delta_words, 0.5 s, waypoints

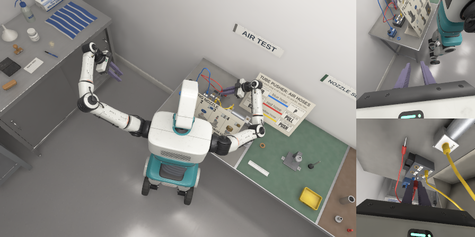R 444 1593 996, -68 71 19, -26 1 -96, 15. L -244 1357 928, 51 86 -6, -11 0 -99, 35. Base. Camera 2592, 7 90 44, 100 -8 0

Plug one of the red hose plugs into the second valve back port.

R right 1 near 1 tipaway 0 close 13 L right 0 B500500500
